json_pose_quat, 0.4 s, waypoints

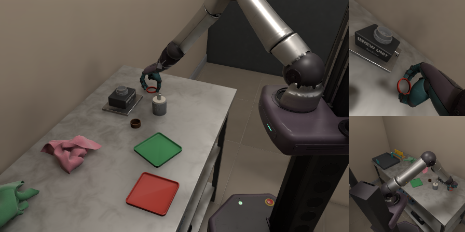R 530 -389 23, 0 0 -100, 89 -46 0, 44, tips 15 17 124, 24 75 125, 6 76 125, -10 40 63, -21 39 57. Base. Camera 482 784 766, -4 -79 -61, -100 4 2
{"arm": {"position": [0.530, -0.389, 0.023], "rotation": [0.000, -0.855, -0.518, 0.001], "gripper": 0.044, "thumb": [0.015, 0.017, 0.124], "index": [0.024, 0.075, 0.125], "middle": [0.006, 0.076, 0.125], "ring": [-0.010, 0.040, 0.063], "little": [-0.021, 0.039, 0.057]}, "base": [0.000, 0.000, 0.000]}

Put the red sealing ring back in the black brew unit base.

{"arm": {"position": [0.575, -0.354, 0.094], "rotation": [-0.002, -0.853, -0.523, -0.002], "gripper": 0.029, "thumb": [0.016, 0.022, 0.123], "index": [0.023, 0.072, 0.125], "middle": [0.006, 0.072, 0.125], "ring": [-0.010, 0.041, 0.060], "little": [-0.021, 0.040, 0.054]}}
